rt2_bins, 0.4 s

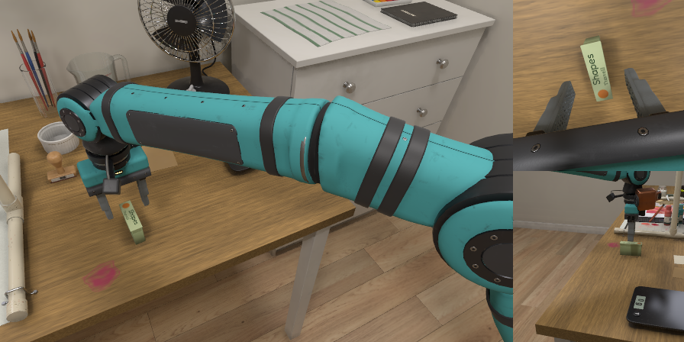R 795 522 79, 0 0 -100, -8 100 0, 60. Camera 273 521 611, 64 -35 -68, -46 -89 3

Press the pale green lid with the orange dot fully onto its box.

0 128 128 166 128 128 128 115
